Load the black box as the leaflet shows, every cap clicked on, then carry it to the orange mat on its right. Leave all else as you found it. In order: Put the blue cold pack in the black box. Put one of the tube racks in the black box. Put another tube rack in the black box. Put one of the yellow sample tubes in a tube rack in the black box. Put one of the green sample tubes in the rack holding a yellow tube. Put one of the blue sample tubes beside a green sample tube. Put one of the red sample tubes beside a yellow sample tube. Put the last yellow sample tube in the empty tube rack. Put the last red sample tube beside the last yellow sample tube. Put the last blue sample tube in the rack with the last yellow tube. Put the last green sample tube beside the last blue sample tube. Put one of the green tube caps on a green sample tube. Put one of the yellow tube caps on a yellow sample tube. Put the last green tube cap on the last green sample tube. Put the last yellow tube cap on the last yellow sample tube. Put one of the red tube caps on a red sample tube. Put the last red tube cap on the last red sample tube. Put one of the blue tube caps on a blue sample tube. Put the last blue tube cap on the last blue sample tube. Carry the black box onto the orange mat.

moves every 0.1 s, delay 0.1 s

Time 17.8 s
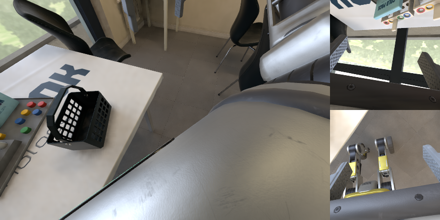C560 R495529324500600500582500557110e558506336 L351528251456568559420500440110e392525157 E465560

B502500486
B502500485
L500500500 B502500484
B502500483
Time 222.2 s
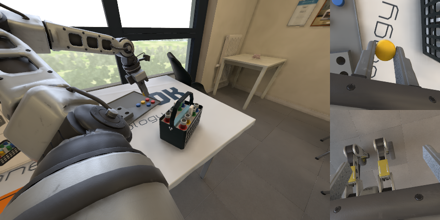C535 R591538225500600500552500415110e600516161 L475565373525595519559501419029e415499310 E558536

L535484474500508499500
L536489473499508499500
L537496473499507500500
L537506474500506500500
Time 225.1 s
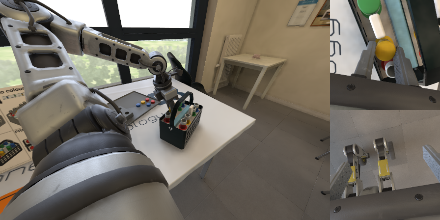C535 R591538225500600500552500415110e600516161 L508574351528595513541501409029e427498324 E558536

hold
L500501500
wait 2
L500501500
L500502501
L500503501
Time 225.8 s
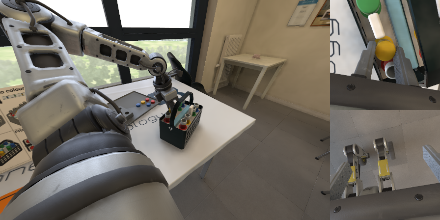C535 R591538225500600500552500415110e600516161 L508574351528595514541501409029e427499324 E558536

L500505501
L500506500
L499507500
L499508500
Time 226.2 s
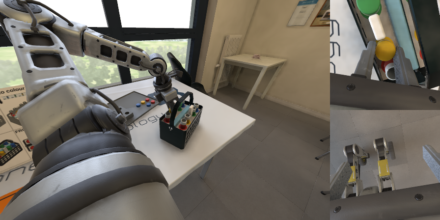C535 R591538225500600500552500415110e600516162 L508575351528595514541501409029e427499324 E558536

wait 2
L499507500
L498505500
L498503500
L499500500
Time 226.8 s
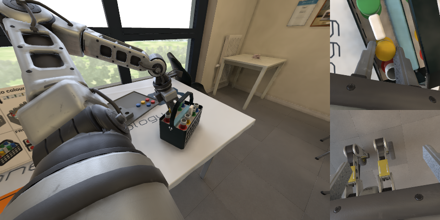C535 R591539225500600500552500415110e600516162 L508575351529595514541501409029e427499324 E558536

L500497500
L500495500
L500495500
L500496501
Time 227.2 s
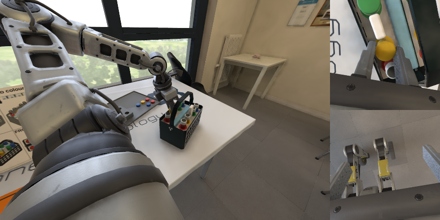C535 R591538225500600500552500415110e600516161 L508574351528595513541501409029e427499324 E558536

hold
L500499500
hold
hold
L500501500
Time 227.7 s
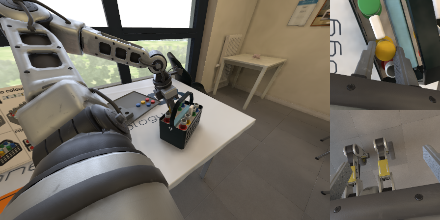C535 R591538225500600500552500415110e600516161 L508573351528595513542501409029e427498323 E558536

L500502500
L500504500
L500505500
L500505500
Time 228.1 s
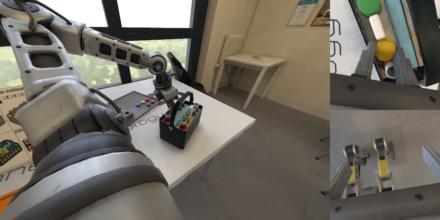C535 R591538225500600500552500415110e600516161 L508574351528595513541501409029e427499324 E558536

hold
L500502500
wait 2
L499501500500500500515
L499501500500500500505
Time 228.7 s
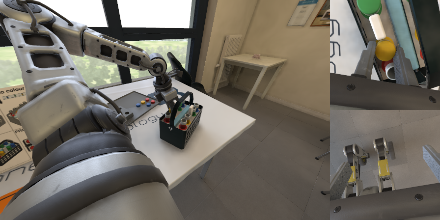C535 R591538225500600500552500415110e600516161 L508575351528595514541501409029e427499324 E558536

hold
hold
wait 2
L501497500
L500493500
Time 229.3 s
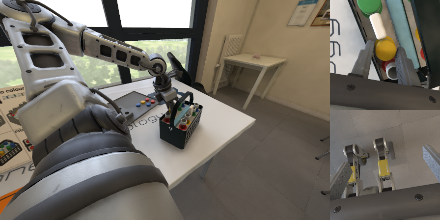C535 R591538225500600500552500415110e600516161 L508575351528595514541501409034e427499324 E558536

L499486500
L496479500
L491473501
L485470504
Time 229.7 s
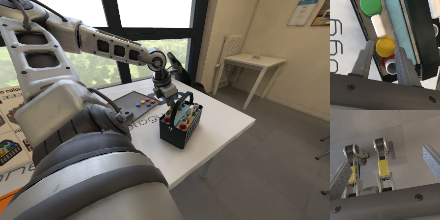C535 R591538225500600500552500415110e600516161 L507569351528595514541501409034e425498322 E558536

L477471512
L469475518500501501503
L464487518500505504500
L462498515500510508500
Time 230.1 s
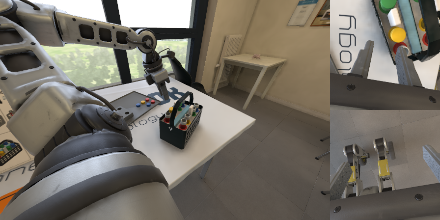C535 R591538225500600500552500415110e600516161 L498557356528595514541501409037e419496314 E558536

L460505512500512510500
L457507509500512510500
L454508507500512510500
L452509505500512510500
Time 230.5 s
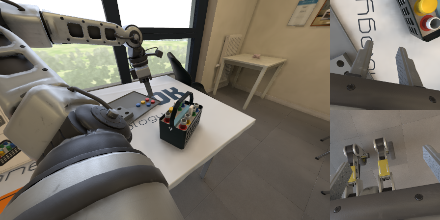C535 R591538225500600500552500415110e600516161 L480558361518598510526505403037e415498309 E558536

L451511504500512510500
L450511504500513510500
L451511503500513510500
L452511502500512510500
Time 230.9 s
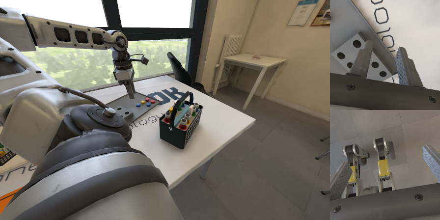C535 R591538225500600500552500415110e600516161 L460562363506600508507507400037e412498303 E558536

L454512504500512510500
L455514506500511509500
L454516508501510508500
L452517508501509508500
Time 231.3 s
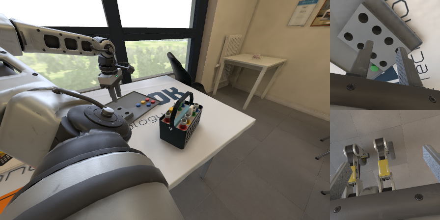C535 R591538225500600500552500415110e600516161 L440568365493599508488507401037e409499298 E558536

L449520508500509507500
L448523508500509507500
L450525508500509507500
L454526508500509507500
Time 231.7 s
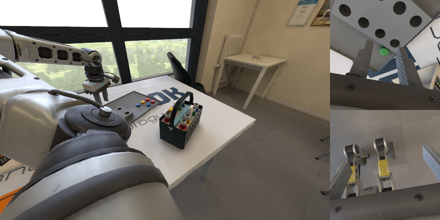C535 R591538225500600500552500415110e600516161 L418576369485598510474505404037e407502297 E558536

L459526507500508507500
L465526506501508507500
L475525505501509507500e497511505
L484525503500508507500
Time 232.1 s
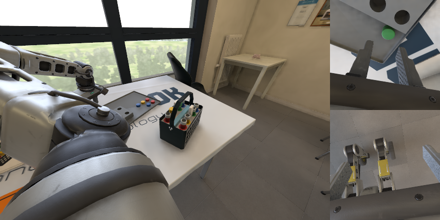C535 R591538225500600500552500415110e600516161 L400587372476596512462502408037e406506299 E558536

L492524502500505504500
L496522501
L499517500
L500513500
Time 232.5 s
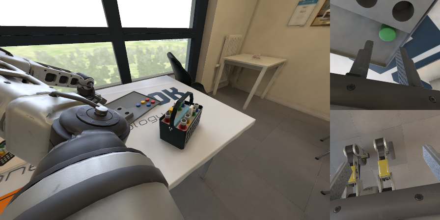C535 R591539225500600500552500415110e600516161 L395598373472595515454500411037e406510302 E558536

L500507500
L500502500
hold
hold
L500503500
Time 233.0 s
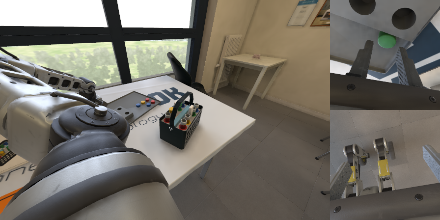C535 R591539225500600500552500415110e600516161 L395601373472595515454500411037e406512303 E558536

L501507500500500501500
L501511500
L501513499
L500511499e499506502
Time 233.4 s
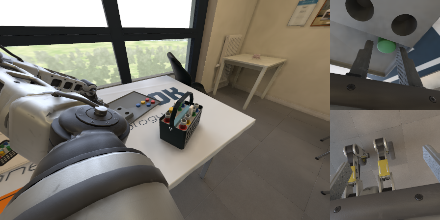C535 R591539225500600500552500415110e600516161 L395605372471594515454500411037e406512304 E558536

L500508499
hold
hold
L500500500
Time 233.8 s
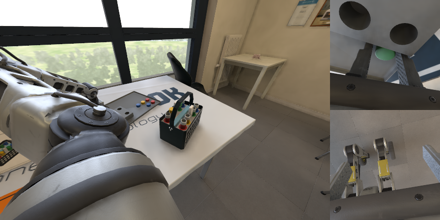C535 R591539225500600500552500415110e600516161 L395608372471594515454500411037e406514305 E558536

hold
L500500500501500500464
hold
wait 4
L500494500
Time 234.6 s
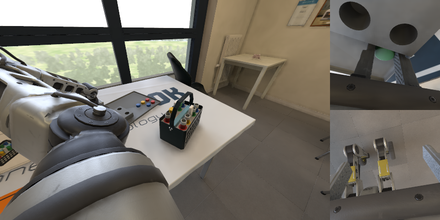C535 R591539225500600500552500415110e600516161 L395608372471594515454500411029e406514305 E558536

L500488499
L500481499
L500476500499499500500
L504473499499497500500
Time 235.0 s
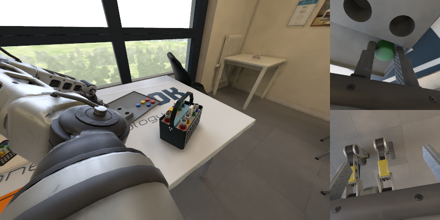C535 R591539225500600500552500415110e600516161 L395603372471594516454501411029e406512303 E558536

L511473498500495500500e501490492
L520473496500493500500
L528473495500492500500
L536472495500493500500
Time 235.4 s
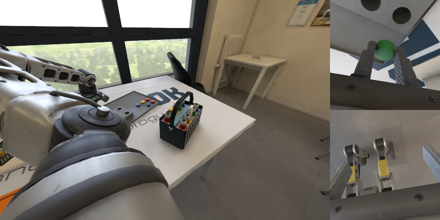C535 R591538225500600500552500415110e600516161 L400591371470594513461500408029e407507300 E558536

L542473495500493500500
L546475495500493500500
L548476495500493500500e508493510
L548478496499493500500
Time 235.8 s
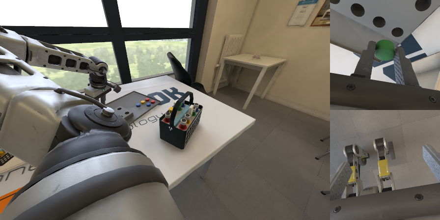C535 R591538225500600500552500415110e600516161 L415580369468594511469500405029e410500301 E558536

L546480497499492499500
L543482498500492499500
L541483500500493500500
L542484503500493500500
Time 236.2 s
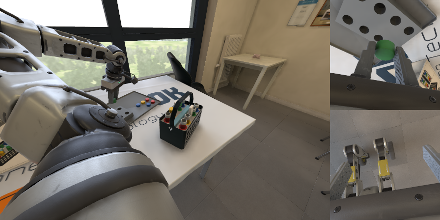C535 R591538225500600500552500415110e600516161 L437570367468594506482500402029e414498307 E558536

L544485506500493500500
L546485508500493499500
L546485510500493499500
L544487510500492500500e526510532
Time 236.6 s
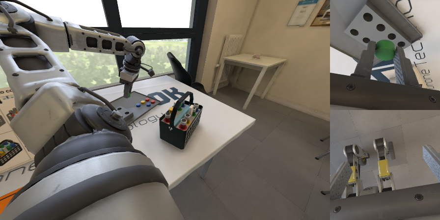C535 R591538225500600500552500415110e600516161 L456563369467594503492500400029e421500319 E558536

L544488509500493500500e531504529
L545488508500493500500
L544488507500493499500e535496522
L543489506500493499500e541480512
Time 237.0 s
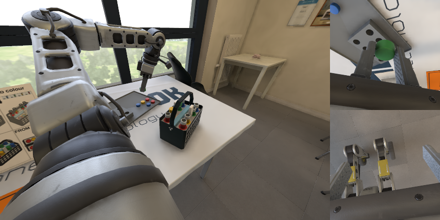C535 R591538225500600500552500415110e600516161 L475557373467594499503500400029e434503332 E558536

L544489505501493499500
L545490503501493499500
L544491500501493499500
L543492495501494499500
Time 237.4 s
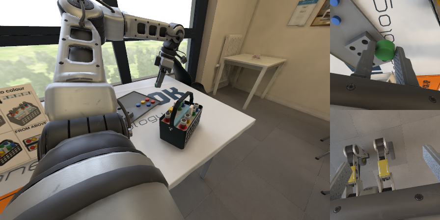C535 R591538225500600500552500415110e600516161 L493553374467594495514500401029e452495336 E558536

L541493490500493499500
L542495485500492500500
L543496480500490500500
L545496476500490499500
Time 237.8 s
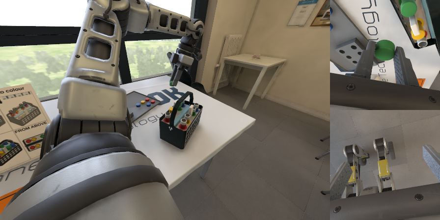C535 R591538225500600500552500415110e600516161 L509551371468594492524500403029e468490336 E558536

L544498475500490499500e529500498
L538500477500490500500e524506501
L531503480500490500500
L523518485500494499500e514509504
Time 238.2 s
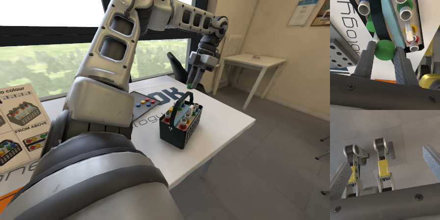C535 R591538225500600500552500415110e600516161 L527550361470594488538500407029e481490335 E558536

L515535490
L502539495
L493531497
L492522498
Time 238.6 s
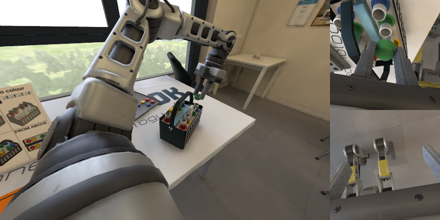C536 R591538225500600500552500415110e600516161 L535561355471594485544500410029e486494337 E558536

L496518500
L499513500
L499508500
L500503500
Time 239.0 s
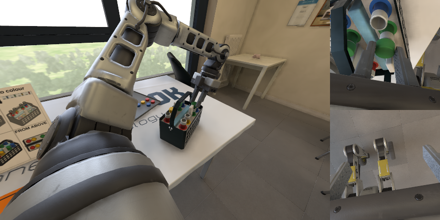C535 R591538225500600500552500415110e600516161 L533569355471595485544500410029e484496339 E558536

hold
hold
hold
L500500499500500501500
L500500499499500502500
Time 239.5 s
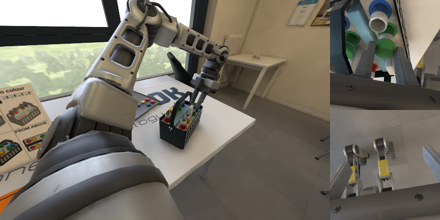C535 R591538225500600500552500415110e600516161 L533570355471595485544500410029e485496339 E558536

L500500498499500503500
L500500498499500504500
L500500498499500504500
hold
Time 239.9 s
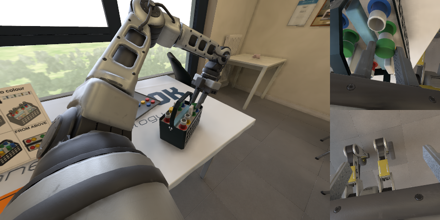C535 R591538225500600500552500415110e600516161 L533570354467593484544500410029e487497338 E558536

L500500500499500501500
hold
hold
L499500500
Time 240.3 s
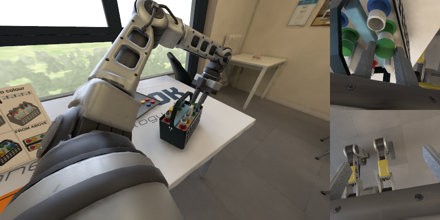C535 R591538225500600500552500415110e600516161 L533570354465592483544500410029e489497338 E558536

hold
L499502501
L499503500
L499504500
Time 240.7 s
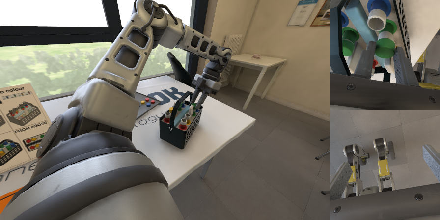C535 R591538225500600500552500415110e600516161 L533570354465592483544500410029e488497338 E558536

L499505500
L500505500
L500504500
hold
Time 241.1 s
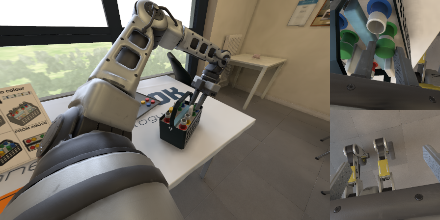C535 R591538225500600500552500415110e600516161 L533572354465592483544500410029e488498339 E558536

hold
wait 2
L501501501500500499500
L501503501
L500504500
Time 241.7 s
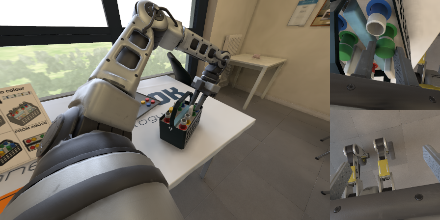C535 R591538225500600500552500415110e600516161 L533573354466592483544500410029e488498339 E558536

L500505500
L500506500
L500506500
hold
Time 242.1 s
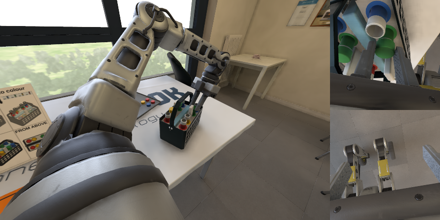C535 R591538225500600500552500415110e600516162 L533574354466592483544500410029e489498339 E558536

L499507500
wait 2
L499505501
L499503501
L500500500
L500497500
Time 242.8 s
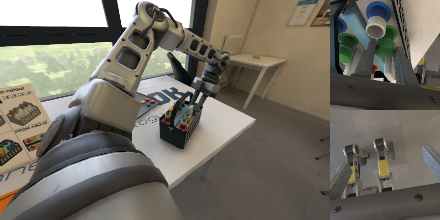C535 R591538225500600500552500415110e600516161 L533574354466592483544500410029e489498339 E558536

L500495500
L500495499
hold
hold
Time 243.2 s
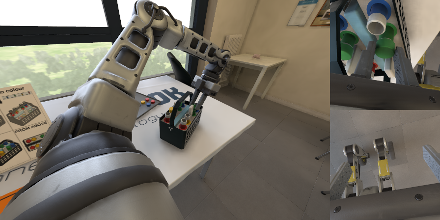C535 R591538225500600500552500415110e600516161 L533572354466592483544500410029e488498339 E558536

hold
L500501500
L500502501
L500503500
L500503500
L500502500
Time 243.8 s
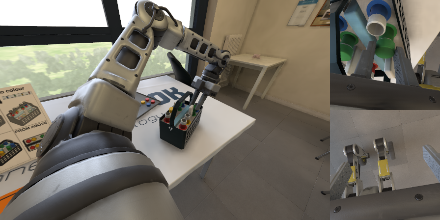C535 R591538225500600500552500415110e600516161 L533573354466592483544500410029e488498339 E558536

L500501500
hold
hold
L500500500500500500515
L500500500500500500505
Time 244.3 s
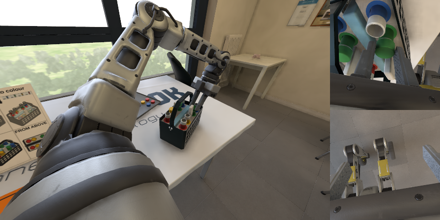C535 R591538225500600500552500415110e600516161 L533573354466592483544500410029e489498339 E558536

hold
hold
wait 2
L500497500
L501494501
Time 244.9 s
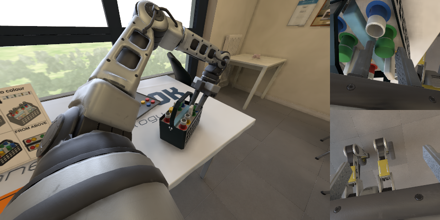C535 R591538225500600500552500415110e600516161 L533573354466592483544500410034e488498339 E558536

L504487501
L506480502
L507471502
L506464503500500500504
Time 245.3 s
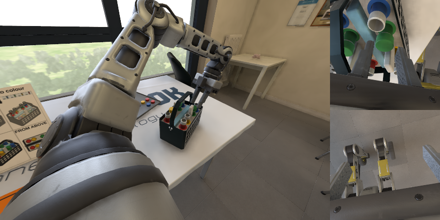C535 R591538225500600500552500415110e600516161 L534569354466592483544500410034e489496338 E558536

L504459502e500491494
L500460501500499500500
L492473506503497497500
L484488513505495494500
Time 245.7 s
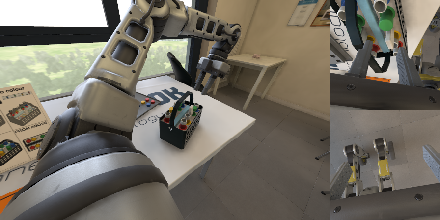C535 R591538225500600500552500415110e600516161 L536552355466593483545500411038e489492335 E558536

L473497524506493493500
L464499532506493493500
L459500535506494494500
L459501535507494494500
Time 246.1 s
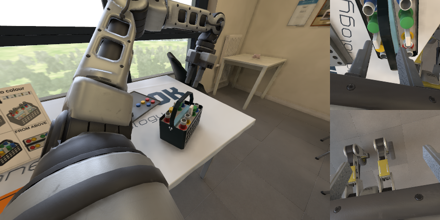C535 R591538225500600500552500415110e600516161 L526548365477597488553502415038e475491337 E558536

L463503531507493493500
L467505527506493493500
L469509527506494494500
L470514528507494494500e469523504
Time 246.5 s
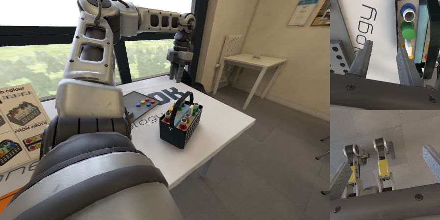C535 R591538225500600500552500415110e600516161 L510549378488599495561504421038e458496338 E558536

L470520528507494494500
L470523528506494494500
L470525527506493494500
L469526525506493494500
